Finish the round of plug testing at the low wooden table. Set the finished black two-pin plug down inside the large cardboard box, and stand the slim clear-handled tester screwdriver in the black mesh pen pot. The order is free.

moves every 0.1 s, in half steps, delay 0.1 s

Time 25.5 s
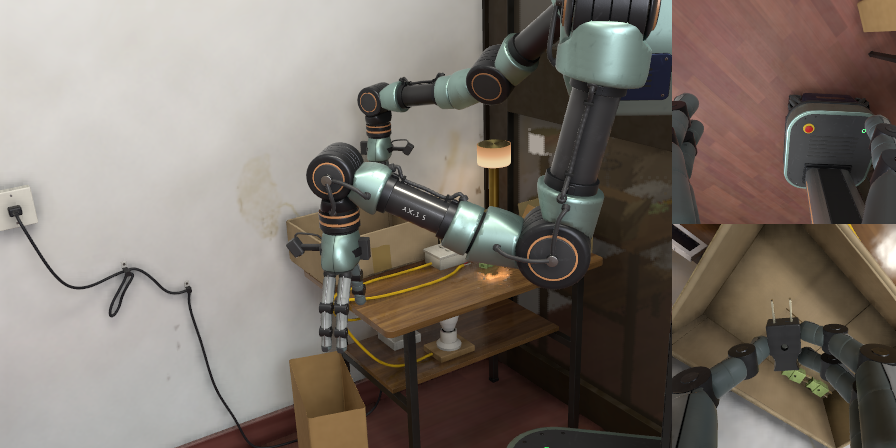C521 R516660705500600500471500404020t500482645i512519646m488518646e577581656 L494644518500600500529500596126t500575645i512426647m488426647e566610497

R501540499e496540499 L501540499e497542500
R501536499e497540500 L500538500e497542500
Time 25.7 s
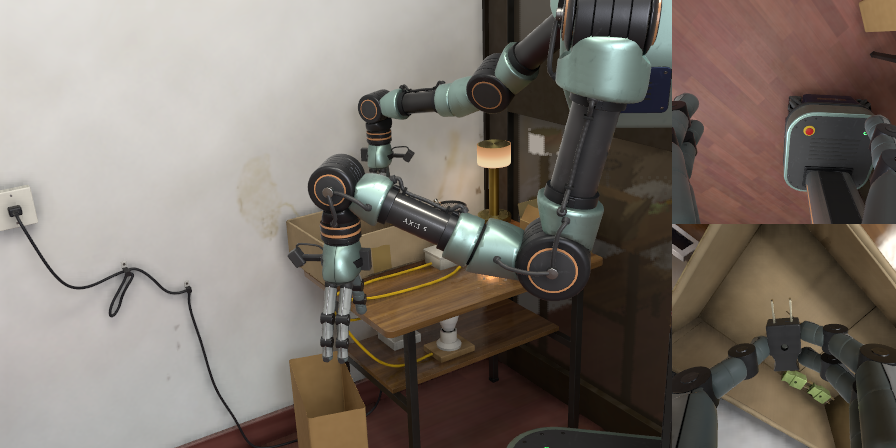C521 R516664705500600500471500404020t500482645i512519646m488518646e577586656 L494648518500600500529500596126t500575645i512426647m488426647e566614497

R500536497e497540500 L501538499e497542500
R503540497e496540499 L501542499e497542500
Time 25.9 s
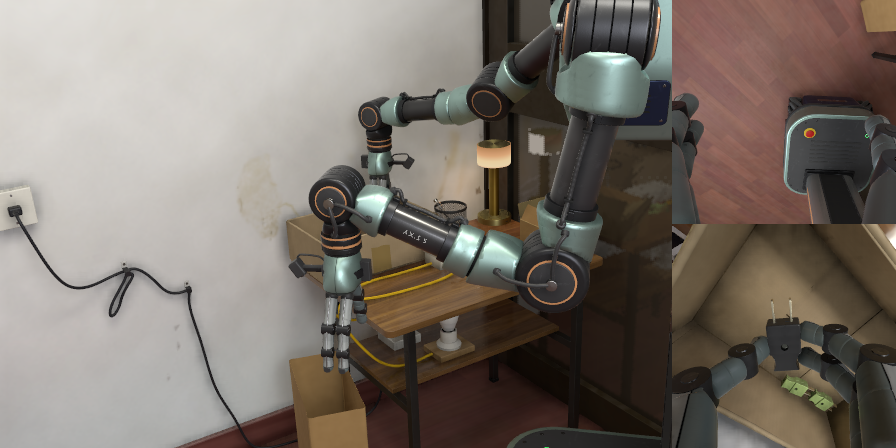C521 R516668705500600500471500404020t500482645i512519646m488518646e576590656 L494653518500600500529500596126t500575645i512426647m488426647e566618497

R503538497e496540499 L501540499e497542500
R501538499e497538500 L501540499e497542500
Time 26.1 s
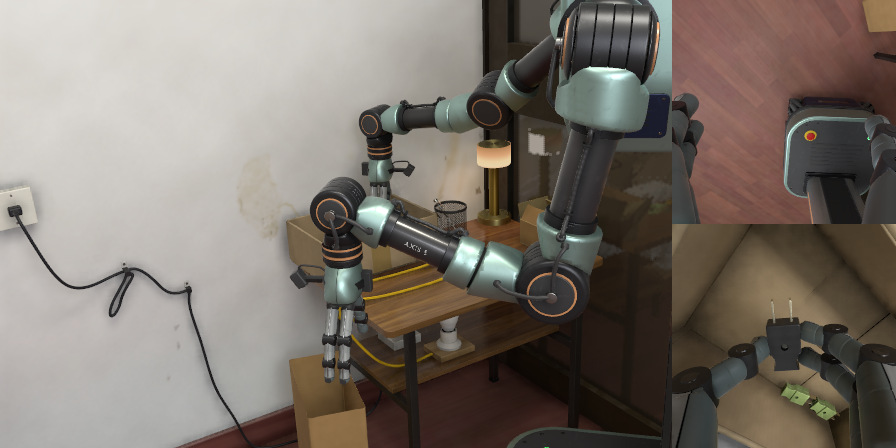C521 R516673705500600500471500404020t500482645i512519646m488518646e576595656 L494657518500600500529500596126t500575645i512426647m488426647e566623497

R501536499e497538500 L501538499e497540500
R501536499e497538500 L501538499e497542500
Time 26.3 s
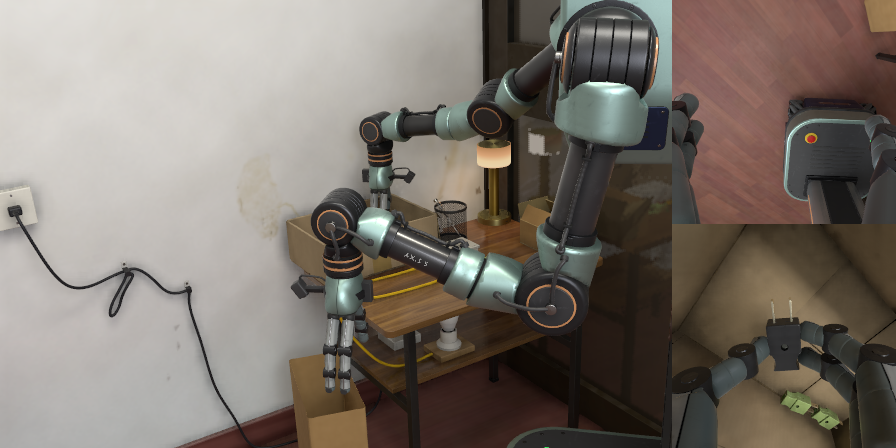C521 R516678705500600500471500404020t500482645i512519646m488518646e576601656 L494663518500600500529500596126t500575645i512426647m488426647e566629497

R501536499e497538500 L501538499e497542500
R501538499e496540499 L501540499e497542500
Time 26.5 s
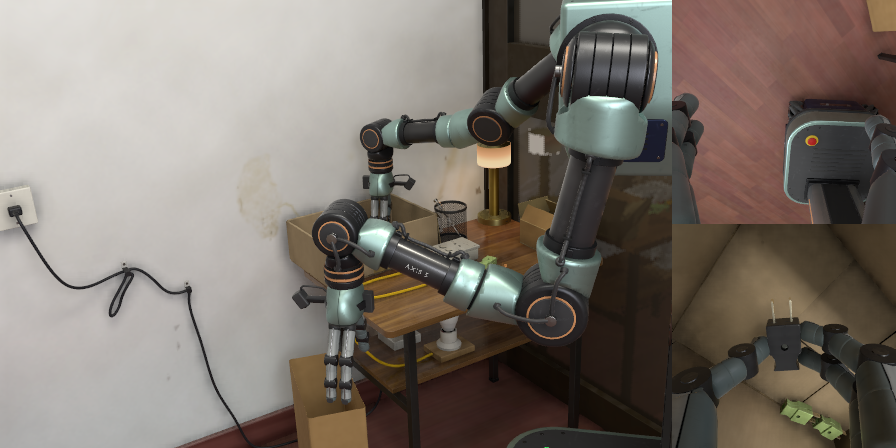C521 R516683705500600500471500404020t500482645i512519646m488518646e576605656 L494667518500600500529500596126t500575645i512426647m488426647e566634497

R501538499e497538500 L501540499e497542500
R501536499e497540500 L501538499e497542500
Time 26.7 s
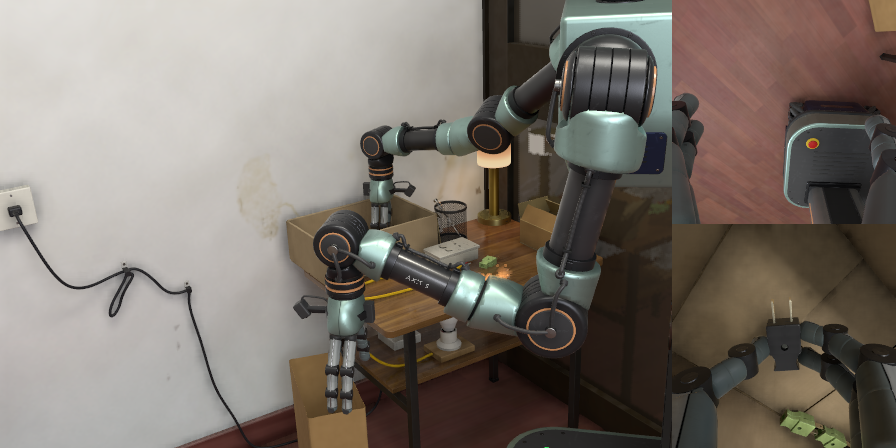C521 R516687705500600500471500404020t500482645i512519646m488518646e576610656 L494671518500600500529500596126t500575645i512426647m488426647e566638497

R501528499e501540501 L501530499e496540502
R501518499e501534501 L500520500e493532502
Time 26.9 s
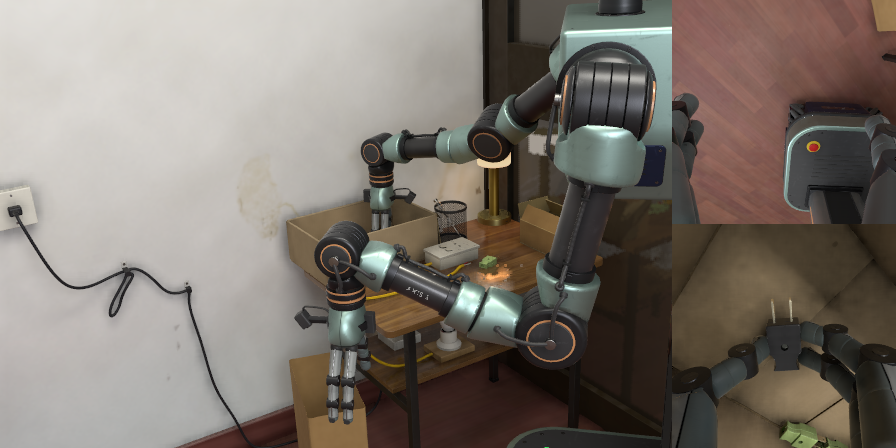C521 R516691705500600500471500404020t500482645i512519646m488518646e577614656 L494675518500600500529500596126t500575645i512426647m488426647e566642497

Re500516500
hold
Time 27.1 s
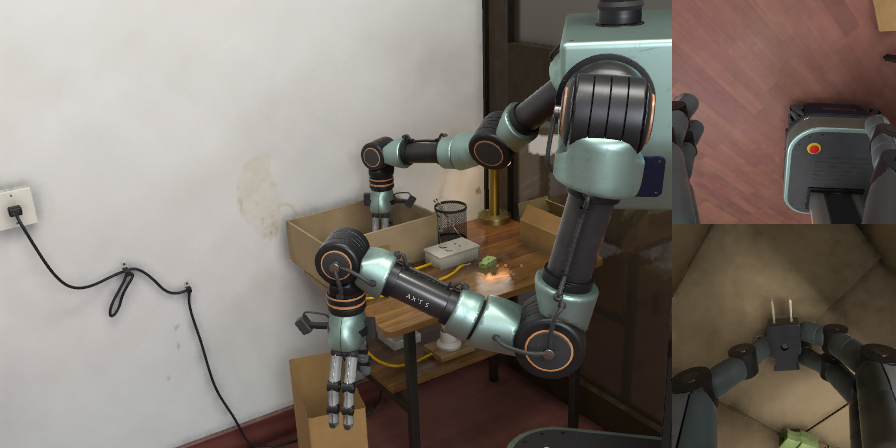C521 R516692705500600500471500404020t500482645i512519646m488518646e577616656 L494676518500600500529500596126t500575645i512426647m488426647e566644497

hold
hold
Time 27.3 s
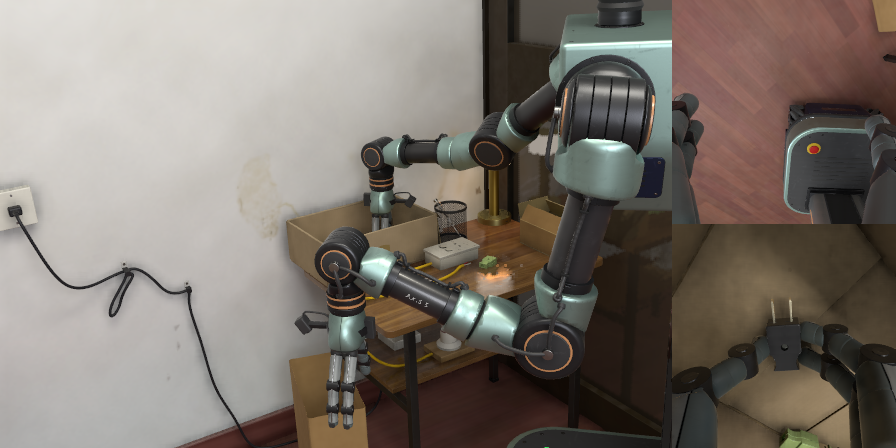C521 R516692705500600500471500404020t500482645i512519646m488518646e577617656 L494676518500600500529500596126t500575645i512426647m488426647e566644497

hold
Rt500509497i500492498m500492498
Rt500504499i500497499m500497499
Rt500499500i500501500m500501500
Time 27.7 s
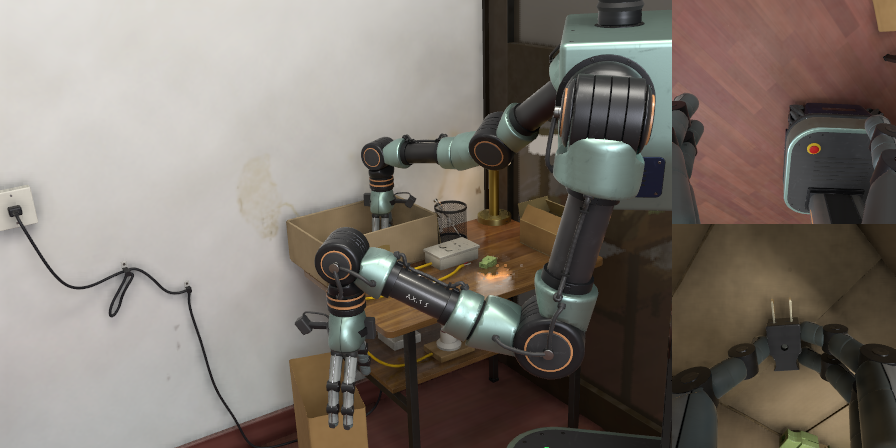C521 R516692705500600500471500404020t500482645i512519646m488518646e577617656 L494676518500600500529500596126t500575645i512426647m488426647e566644497

Rt500498500i500502500m500502500
Rt500497500i500503500m500503500
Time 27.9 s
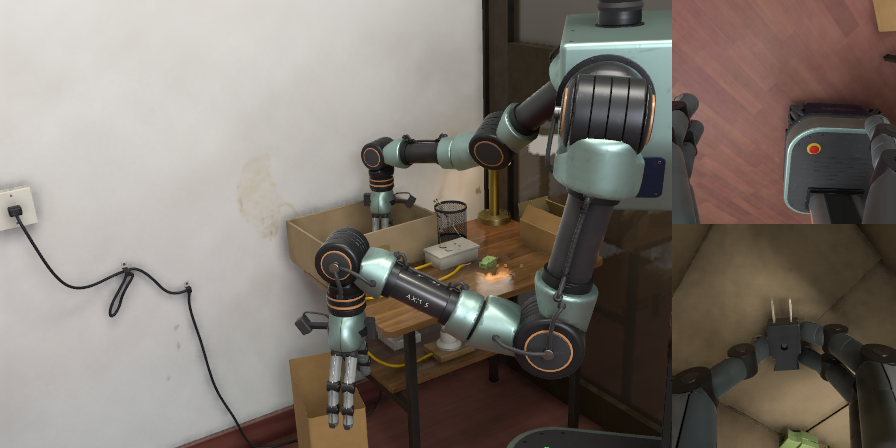C521 R516692705500600500471500404021t500481646i512519646m488519647e577617656 L494676518500600500529500596126t500575645i512426647m488426647e566644497

Rt500496500i500504500m500504500
Rt500493500i500506500m500506500
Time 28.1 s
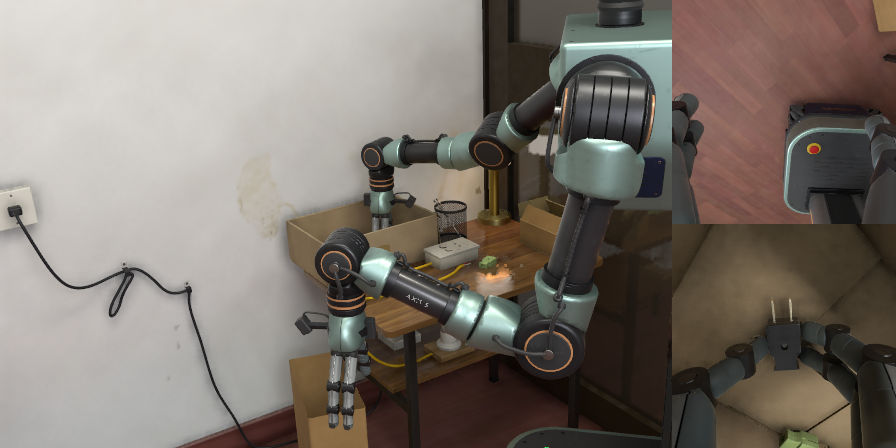C521 R516692705500600500471500404024t500479646i512521647m488520647e577617656 L494676518500600500529500596126t500575645i512426647m488426647e566644497

hold
Ri500503500
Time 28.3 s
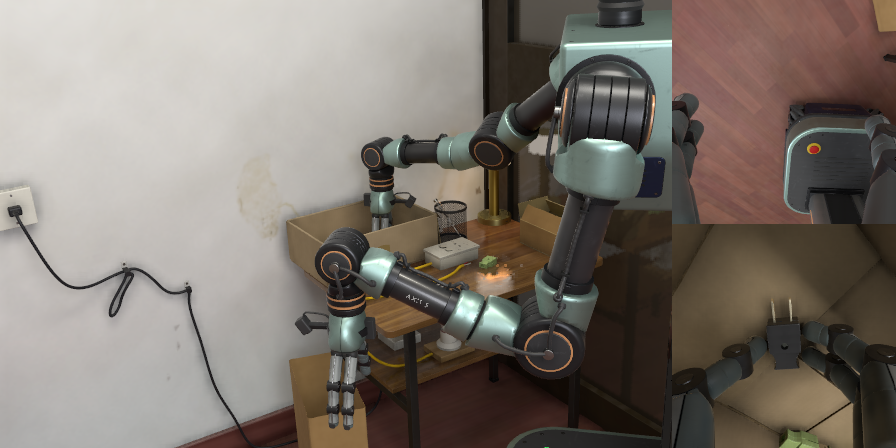C521 R516692705500600500471500404030t500476646i512523647m488523647e577617656 L494676518500600500529500596126t500575645i512426647m488426647e566644497

hold
hold
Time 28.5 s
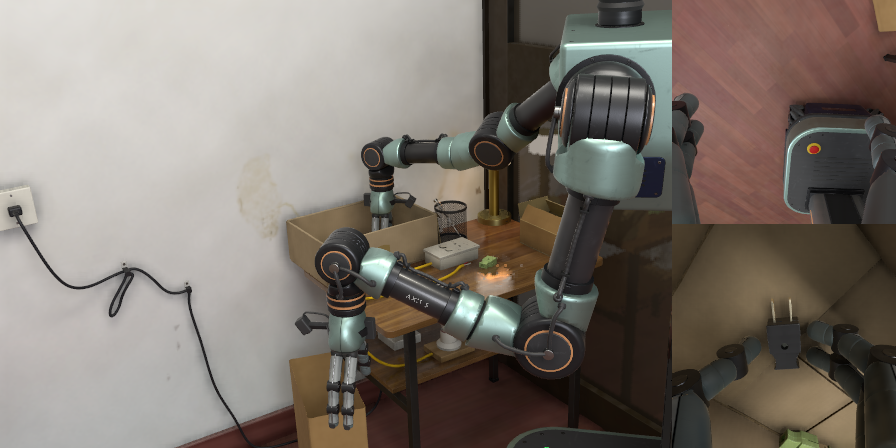C521 R516692705500600500471500404037t500473646i512526647m488526647e577617656 L494676518500600500529500596126t500575645i512426647m488426647e566644497

R504484498
R505466497
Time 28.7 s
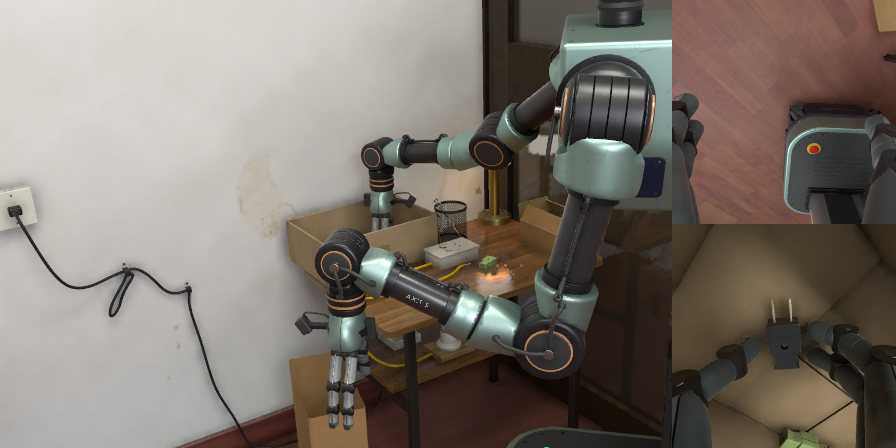C521 R516692705500600500471500404037t500472646i512526647m488526647e577617656 L494676518500600500529500596126t500575645i512426647m488426647e566644497

R508442494
R511424491
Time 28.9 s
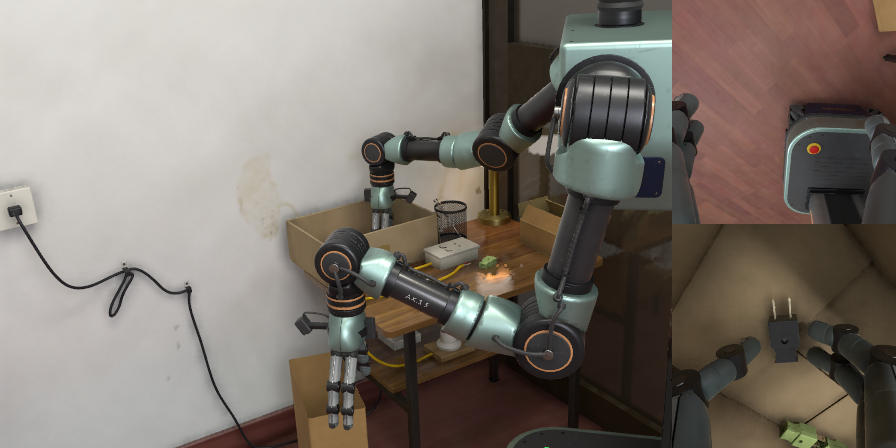C521 R517685704500600501471501404037t500472646i512526647m488526647e581618657 L494676518500600500529500596126t500575645i512426647m488426647e566644497

R513414485
R516408482t500497500i500503500m500503500
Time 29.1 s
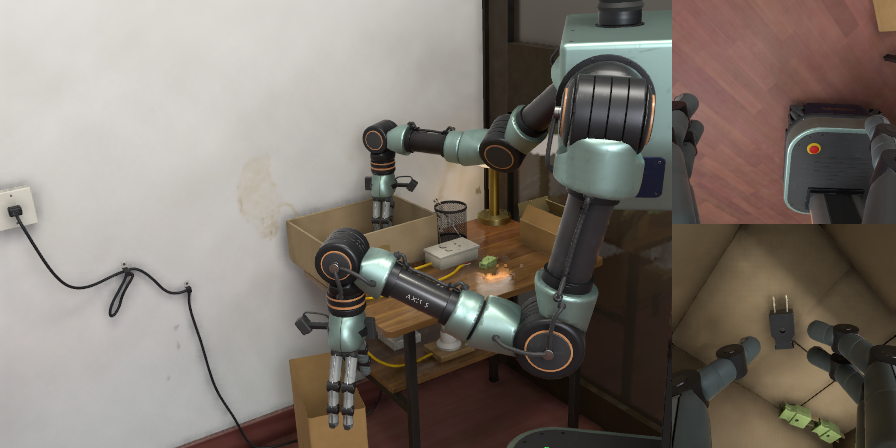C521 R518679704500600501471501404037t500472646i512526647m488526647e583619658 L494676518500600500529500596126t500575645i512426647m488426647e566644497

R514408481t500489500i500512500m500512500
R515414484t500481500i500520500m500520500
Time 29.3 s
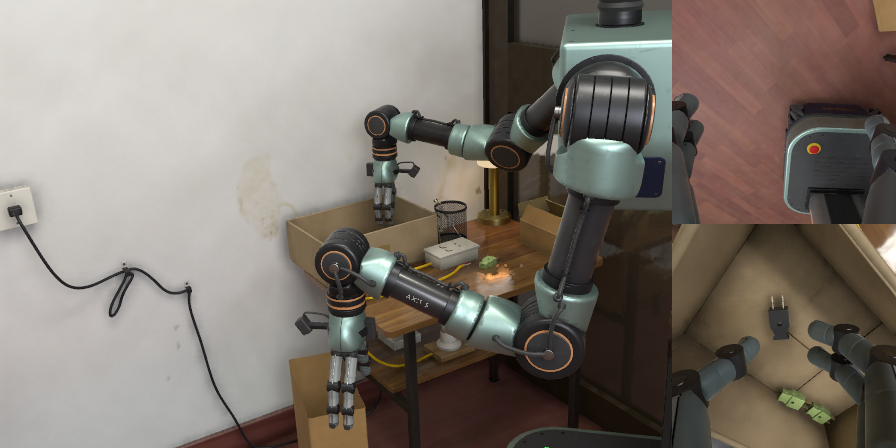C521 R519669702499600501471501404040t500471646i512528647m488528647e586619659 L494676518500600500529500596126t500575645i512426647m488426647e566644497

R512434487t500475500i500525500m500525500
R509454490t500473500i500527500m500528500
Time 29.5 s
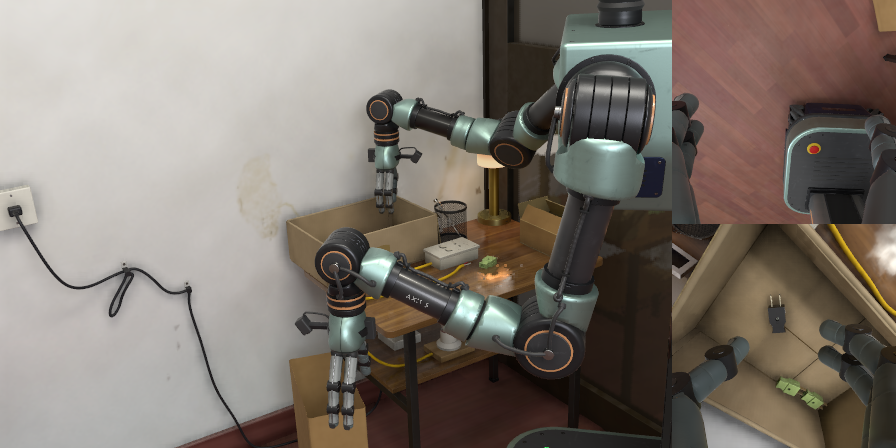C521 R521659700499600501471501404071t500455646i512544647m488543647e589618662 L494676518500600500529500596126t500575645i512426647m488426647e566644497

R507474495t500472499i500526500m500526500
R504488498t500481500i500519500m500519500
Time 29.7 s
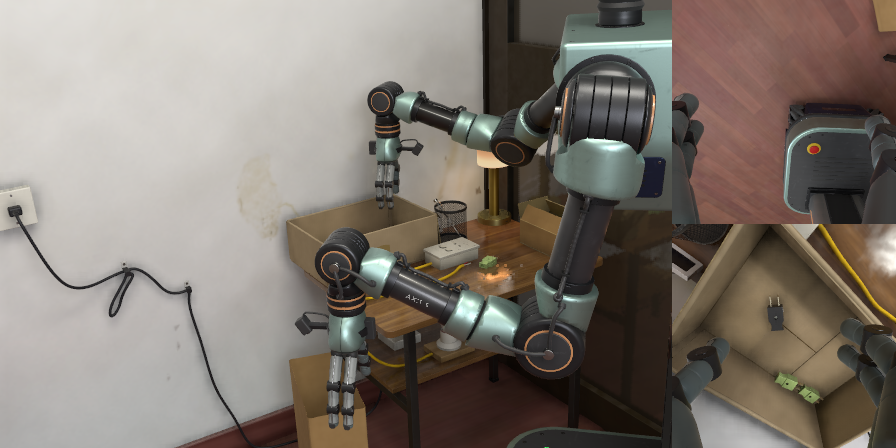C521 R522657699500600501471501404105t500438646i512560647m488561648e590617663 L494676518500600500529500596126t500575645i512426647m488426647e566644497

Ri500512499m500512499
Rt500495500i500507499m500507499
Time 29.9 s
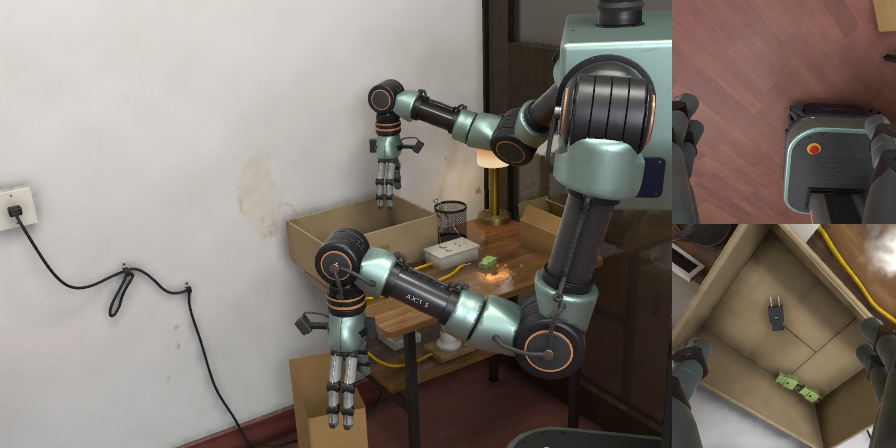C521 R522656699500600501471500404123t500429646i512569647m488569647e590617663 L494676518500600500529500596126t500575645i512426647m488426647e566644497

Rt500495499
Rt500497500m500502500
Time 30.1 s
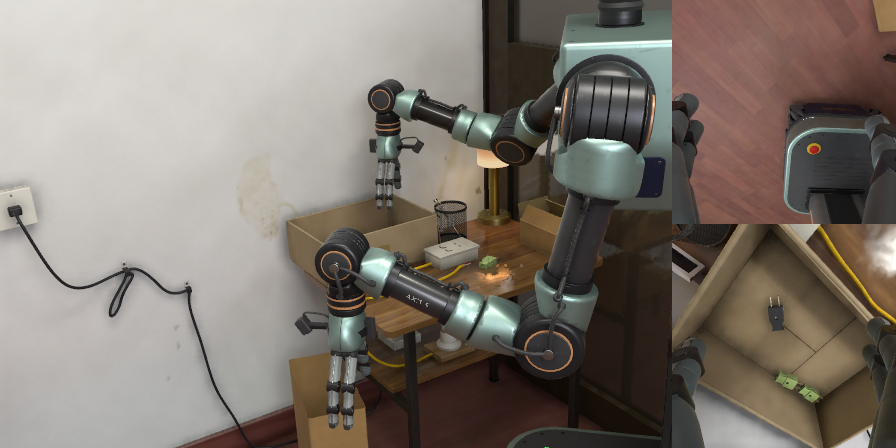C521 R522656699500600500471500404126t500427646i512573647m488573647e590617663 L494676518500600500529500596126t500575645i512426647m488426647e566644497

Rt500499500
hold
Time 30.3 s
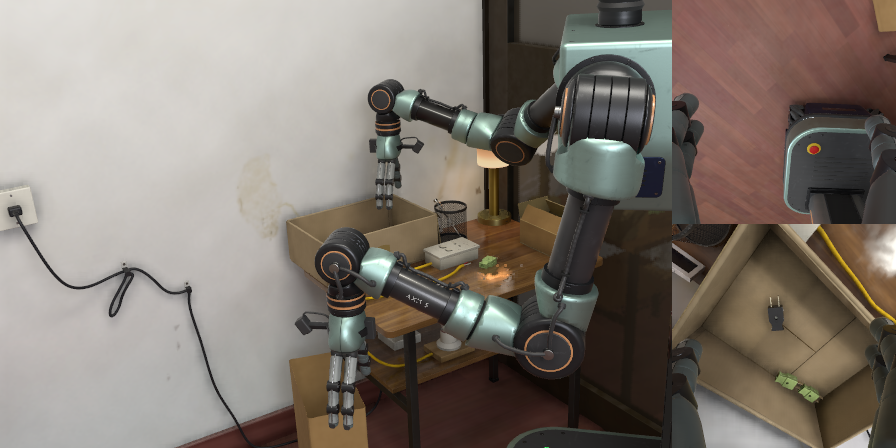C521 R522656699500600500471500404126t500424646i512574646m488575646e590617663 L494676518500600500529500596126t500575645i512426647m488426647e566644497

hold
hold
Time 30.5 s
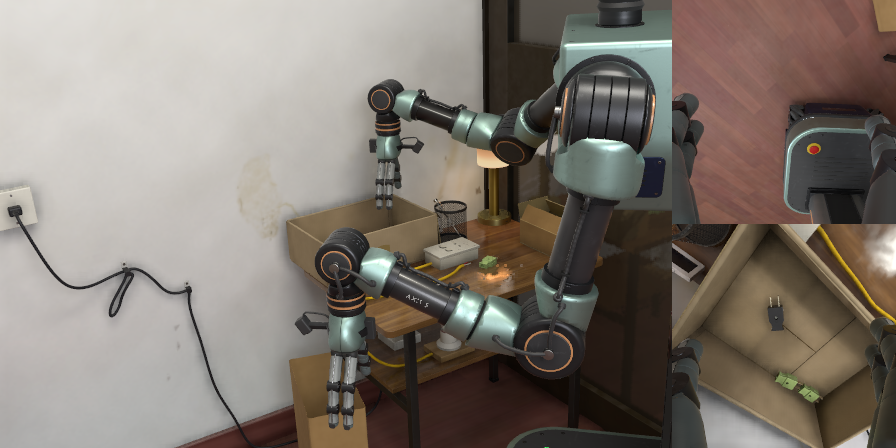C521 R522656699500600500471500404126t500425646i512574646m488574647e590617663 L494676518500600500529500596126t500575645i512426647m488426647e566644497

hold
hold
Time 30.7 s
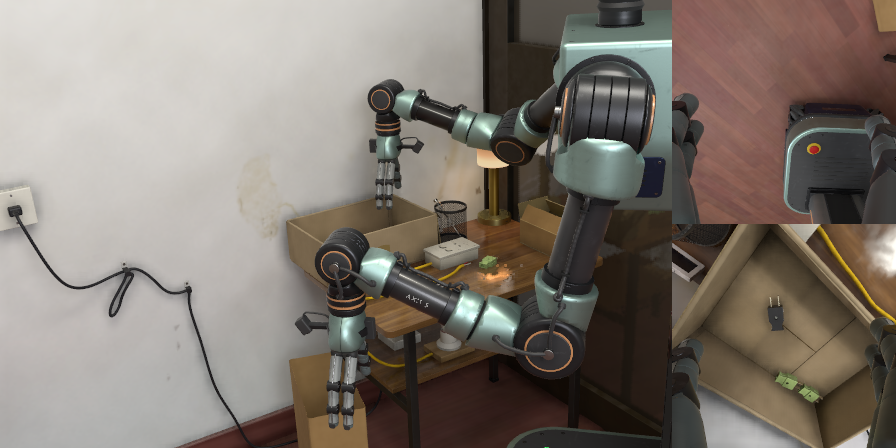C521 R522656699500600500471500404126t500425646i512574646m488574647e590617663 L494676518500600500529500596126t500575645i512426647m488426647e566644497

hold
